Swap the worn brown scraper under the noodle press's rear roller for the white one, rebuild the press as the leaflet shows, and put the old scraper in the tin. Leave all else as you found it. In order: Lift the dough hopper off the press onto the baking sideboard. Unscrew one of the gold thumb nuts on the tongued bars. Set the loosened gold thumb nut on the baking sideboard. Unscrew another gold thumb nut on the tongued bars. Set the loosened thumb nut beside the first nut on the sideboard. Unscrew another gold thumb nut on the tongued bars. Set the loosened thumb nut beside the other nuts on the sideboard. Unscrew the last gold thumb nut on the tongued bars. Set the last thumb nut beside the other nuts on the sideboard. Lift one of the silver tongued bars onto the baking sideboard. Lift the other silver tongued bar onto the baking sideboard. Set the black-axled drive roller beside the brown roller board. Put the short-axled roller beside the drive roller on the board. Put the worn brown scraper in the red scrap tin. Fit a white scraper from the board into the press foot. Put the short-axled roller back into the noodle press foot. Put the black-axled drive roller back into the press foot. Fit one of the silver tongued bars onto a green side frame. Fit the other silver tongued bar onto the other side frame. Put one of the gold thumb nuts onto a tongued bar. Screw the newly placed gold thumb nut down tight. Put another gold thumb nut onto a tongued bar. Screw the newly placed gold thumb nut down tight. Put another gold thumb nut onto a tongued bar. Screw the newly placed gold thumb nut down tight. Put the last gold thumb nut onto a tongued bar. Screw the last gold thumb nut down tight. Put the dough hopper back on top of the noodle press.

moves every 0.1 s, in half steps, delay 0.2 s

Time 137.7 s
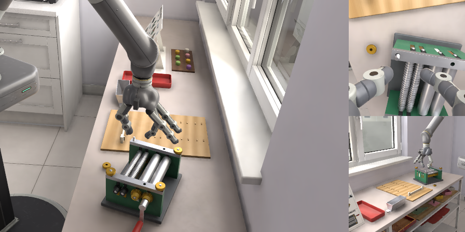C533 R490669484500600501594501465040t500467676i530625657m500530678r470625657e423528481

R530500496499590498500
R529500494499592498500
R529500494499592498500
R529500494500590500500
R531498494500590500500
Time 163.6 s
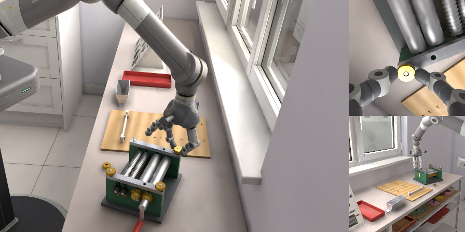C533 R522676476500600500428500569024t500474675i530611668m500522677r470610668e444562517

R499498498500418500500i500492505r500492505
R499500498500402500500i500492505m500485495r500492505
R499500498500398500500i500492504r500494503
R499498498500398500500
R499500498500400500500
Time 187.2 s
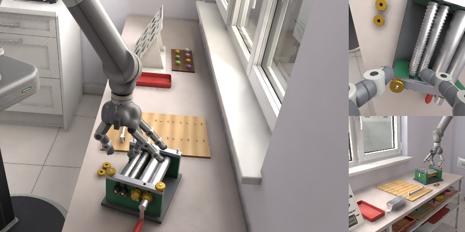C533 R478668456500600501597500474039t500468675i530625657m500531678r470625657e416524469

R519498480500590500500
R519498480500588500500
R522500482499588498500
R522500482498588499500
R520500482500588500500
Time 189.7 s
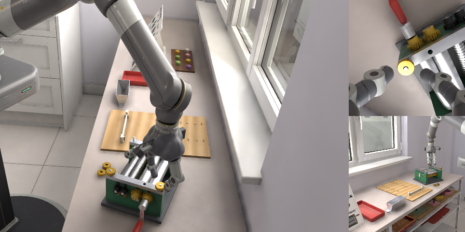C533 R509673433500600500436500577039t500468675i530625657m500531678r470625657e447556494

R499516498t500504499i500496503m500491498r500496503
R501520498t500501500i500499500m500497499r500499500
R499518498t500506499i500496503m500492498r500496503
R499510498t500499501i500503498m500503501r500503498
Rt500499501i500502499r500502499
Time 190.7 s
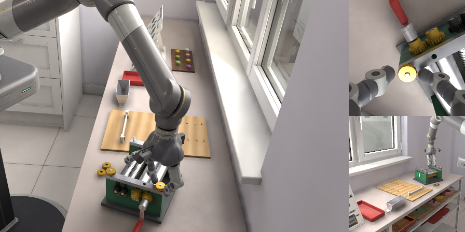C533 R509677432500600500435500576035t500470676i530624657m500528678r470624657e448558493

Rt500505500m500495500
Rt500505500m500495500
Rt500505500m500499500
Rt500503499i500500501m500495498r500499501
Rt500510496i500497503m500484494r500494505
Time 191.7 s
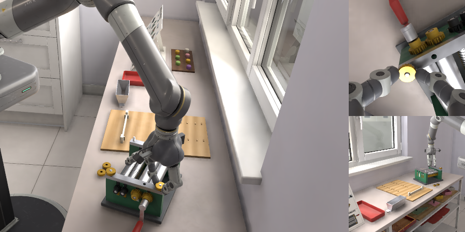C533 R509677432500600500435500576022t500477675i530618663m500522677r470617663e448558493

Ri500492505r500492505
R500500500498492501500i500492505r500492505
R500500500498454501500i500492505r500492505
R500500500500414500500i500492505r500492505
R499500498502398499500i500492504
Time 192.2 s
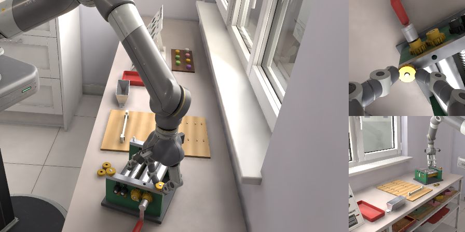C533 R509677433500600499424501565022t500477675i530605671m500522677r470605672e448557492

R499500498500394500500
R500500500500394500500
R500500500500394500500i500496501
R499500498500394500500
R499500498500396500500
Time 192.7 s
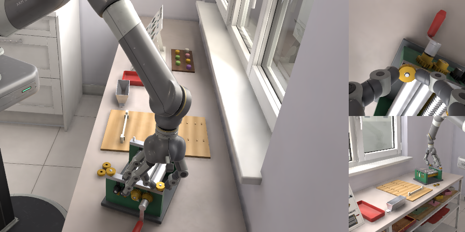C533 R510677433500600499405500470022t500477675i530597675m500522677r470599675e444550481

R500500500500396500500
R500500500500394500500
R499500498502394499500
R499500498502394499500
R499500498500396500500
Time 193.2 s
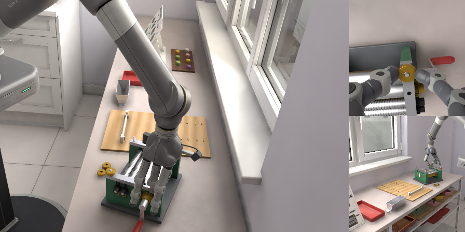C533 R509677434501600500487500401022t500477675i530594676m500521677r470599675e440546470

R500500500500396500500
R500500500501394502500
R499500498501398502500
R500498500500426500500
R500498500502448499500
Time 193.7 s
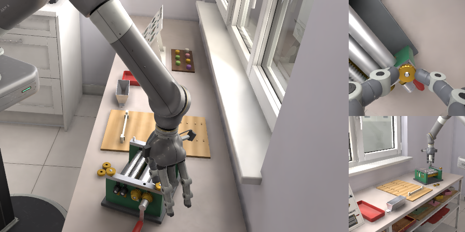C533 R509677434500600500575500434022t500477675i530594676m500521677r470599675e437545460

R500498500502434499500
R498498501500412500500
R498498501500402500500
R500498500500400500500
R500498500500398500500
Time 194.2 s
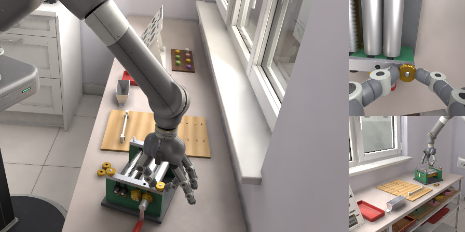C533 R508677434500600500600500495022t500477675i530594676m500522678r470599675e434545453

R500498500500398500500
R500500500500400500500
R498500501500400500500
R498498501501398502500
R499500498501398502500
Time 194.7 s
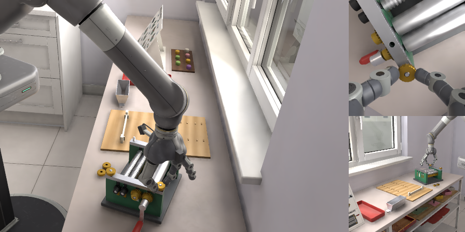C533 R508677433500600500559500580022t500477675i530594676m500522678r470599675e431546444

R499500498500400500500
R498498499500400500500
R499500498500400500500
R500500500500400500500
R500498500500398500500
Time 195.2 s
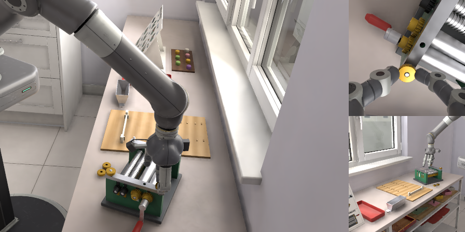C533 R509677433499600500457500590022t500477675i530594676m500522678r470599675e429549436

R500500500500406500500
R500500500500442500500
hold
hold
hold
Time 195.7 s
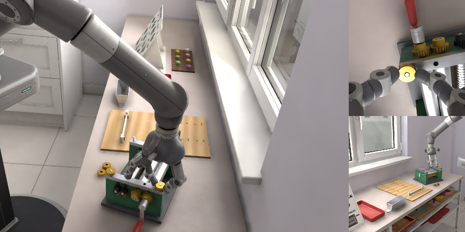C533 R509677433500600499416500554022t500477675i530594676m500522678r470599675e427551431

R498498499t500509497m500485495
Rt500499500m500499500
Rt500499500m500501500
R498500499500506500500t500498500m500503500
R498500499500544500500t500497500m500503500
R500500500500584500500t500495500i500509496m500505500r500507496
R501498502500598500500t500495500i500519490r500514491
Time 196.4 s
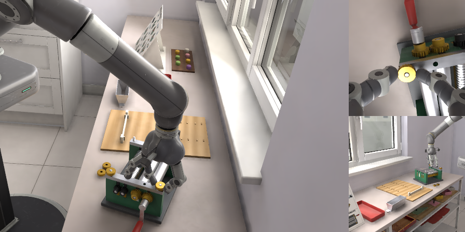C533 R509676432500600499425500566028t500473676i530594676m500525678r470599675e427551432

R500500500500600500500i500518490r500519488
R500500500500604500500i500516490r500518487
R500498500500606500500i500513491r500512490
R500498500500606500500i500511492r500507494
R500500500500606500500
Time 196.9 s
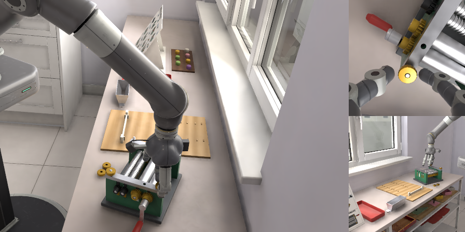C533 R508676432499600500504500600037t500469676i530615665m500529678r470619662e430547440

R500500500500606500500i500503497r500503498
R500500500500608500500
R498500501498606501500
R498500501500606500500i500504497e509494526
R500500500500606500500
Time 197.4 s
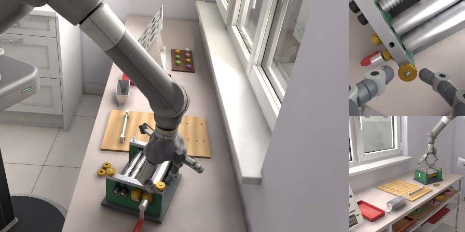C533 R508676433500600501588500547037t500469676i530622660m500529678r470625657e433545449

R499500498500606500500i500503497
R501500502500606500500i500501499
R500500500500606500500
R500498500500606500500
R500498500500606500500
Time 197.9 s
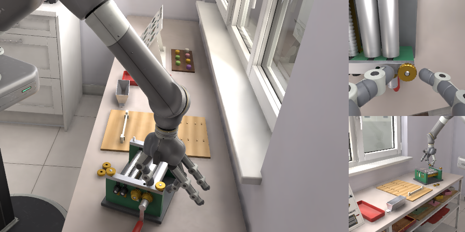C533 R509677434500600501585501448037t500469676i530625656m500529678r470625657e436545458

R500500500498606501500
R500500500498606501500
R501500502499606498500
R498500501499606498500
R498500501500606500500
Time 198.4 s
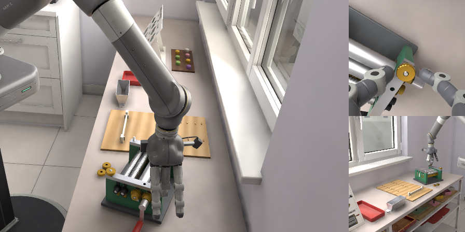C533 R509676433500600500498500400037t500469676i530625657m500529678r470625657e440545468

R500502500500606500500
R502500499500606500500
R500500500500606500500
R500500500498606501500
R500500500500606500500
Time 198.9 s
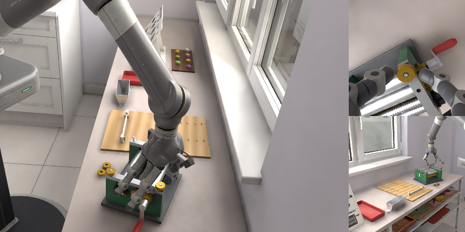C533 R509676433501600500413501451037t500469676i530625657m500529678r470625657e444549479

R500500500500606500500
R498500501500606500500
R500502500500606500500
R500502500500602500500
R500500500500568500500
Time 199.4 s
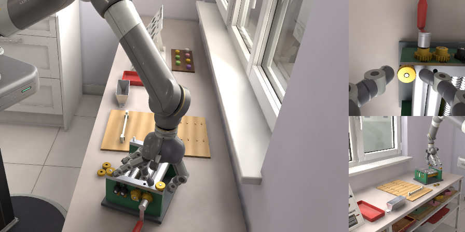C533 R509676432500600500414501550037t500469676i530625657m500529678r470625657e447556491

R499500498498526501500
hold
hold
Rt500502500m500497500
Rt500505500m500495500
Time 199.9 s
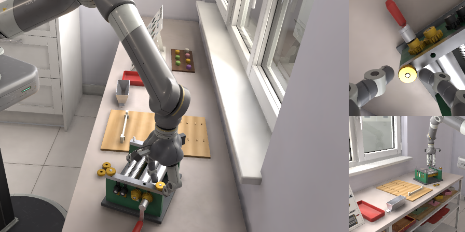C533 R509676432500600499441501581037t500469676i530625657m500529678r470625657e449559495

Rm500495500
Rt500505500m500495500
Rt500505500m500500499
Rt500505500m500501500
R500500500t500501500m500497499
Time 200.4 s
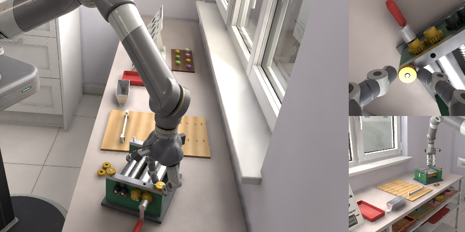C533 R509676432500600499441501581028t500475676i530625657m500526678r470625657e449559495

Rt500503498i500497503m500489497r500498501
Rt500506497i500493506m500484495r500494506
Rt500507497i500493506r500493506
Rt500508498i500492506r500492506
R500498500500496500500i500492506r500492506
R500498500500462500500i500492506m500486496r500492506e494484477
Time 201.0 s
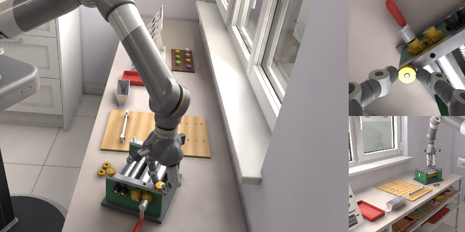C533 R509677432500600499441501581025t500475675i530618663m500523678r470618663e449559495

R500498500501420502500t500508497i500492505r500492505
R500498500500398500500t500510497i500492505m500484495r500492505
R500500500502392499500t500511496i500492505m500483494r500492505
R500498500502392499500i500492505r500492505
R500498500500394500500i500492504r500492504
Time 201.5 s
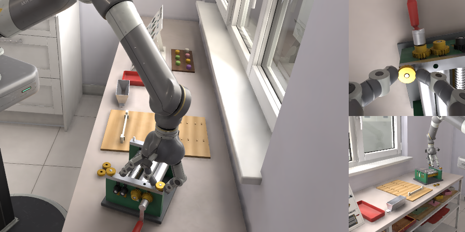C533 R509676432500600499405501531024t500475676i530607670m500523678r470607670e446552486

R499500502500394500500
R499500502500394500500
R498500501500394500500i500496502r500496501
R496500501500394500500
R496500501501394502500
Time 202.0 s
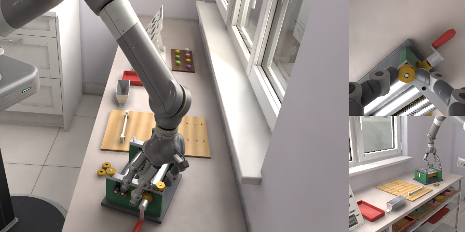C533 R510676433501600499432500426024t500475675i530597675m500523678r470597675e442547475

R496500501501394502500
R496500501501394502500
R496500499501394502500
R496500499502394499500
R496500499502394499500
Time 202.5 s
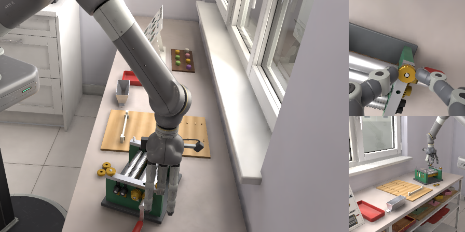C533 R510676434501600500519499402024t500476675i530595677m500523678r470594676e439545465

R496498499501418502500
R495498497501446502500
R495498497500440500500
R495498497500416500500
R495500497501402502500
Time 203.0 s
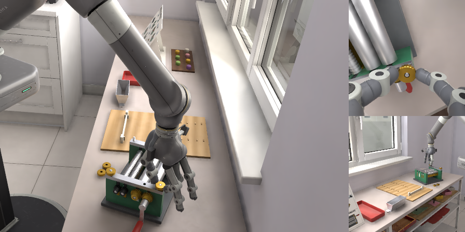C533 R509676434501600500588500452024t500476675i530595677m500523678r470594676e436544457

R497500497501398502500
R497498497500398500500
R496498495500398500500
R497500497500398500500
R499500496500400500500
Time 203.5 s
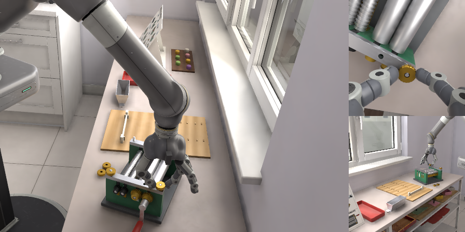C533 R508676434500600500589500547024t500476675i530595677m500523678r470594676e432545448

R499500496500400500500
R499500496501398502500
R499500496498398501500
R499500498500398500500
R499500498500398500500
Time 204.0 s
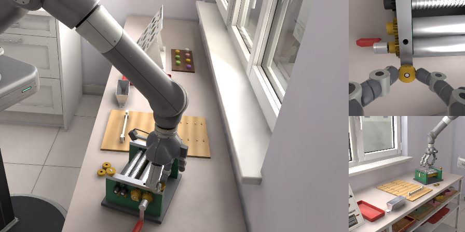C533 R508676433500600500510500600024t500476675i530595677m500523678r470594676e429547439

R501500498500398500500
R499500498500398500500
R500500500500400500500
R500500500500434500500
R500500500500476500500
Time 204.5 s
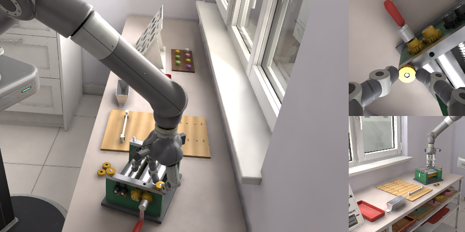C533 R509676432500600499422501563024t500476675i530595677m500523678r470594676e427551432

hold
hold
R500502500t500506498m500490497
Rt500501500m500498500
R500502500501500502500t500499500m500501500
R500502500501508502500t500497500m500502500
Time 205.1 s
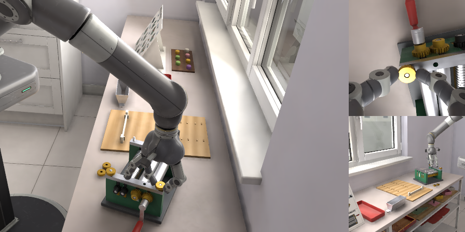C533 R509676432500600499416500554025t500475675i530595677m500524678r470594676e427551431

R501502502500544500500t500496500m500503500
R501502502500582500500t500496500m500504500
R501500502500600500500i500510495r500510495
R499498498500602500500t500498500i500517491r500516491
R500498500500604500500t500498500i500521487r500522488
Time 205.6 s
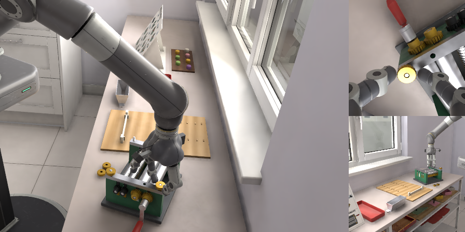C533 R509677433499600500464500593034t500471676i530599675m500528678r470599674e429550435

R500500500498606501500i500519487r500516490
R500500500498606501500r500512492
R498500501500606500500i500508493r500508493
R498498499500606500500i500504496r500507494
R500498500500606500500i500503497e509494525
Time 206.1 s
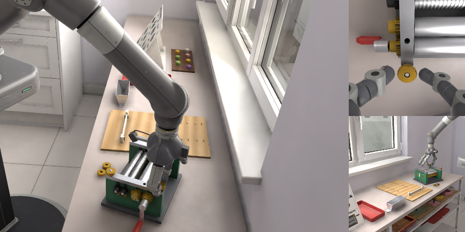C533 R508677433499600500553500585036t500469676i530622660m500529678r470622660e431547443

R501500502500606500500i500503497
R500500500500606500500i500503497r500505496
R500500500500606500500i500503497
R500500500500606500500i500503497r500503497
R500500500500606500500i500503497
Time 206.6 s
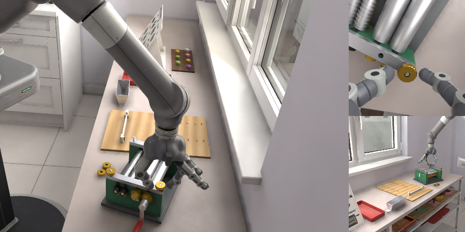C533 R508676434500600501600500497036t500469676i530619662m500529678r470624658e434545452

R500498500500606500500i500506494
R500498500500606500500i500507494
R500500500500606500500
R498502501498606501500i500503497
R500500500498606501500i500503497
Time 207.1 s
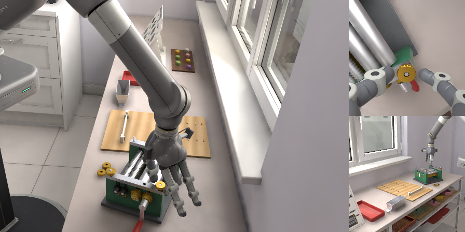C533 R509676434500600501548501412036t500469676i530622660m500529678r470625657e438545461

R501500502500606500500
R500500500500606500500i500503497
R500500500500606500500i500505496
R500500500500606500500
R500500500498606501500
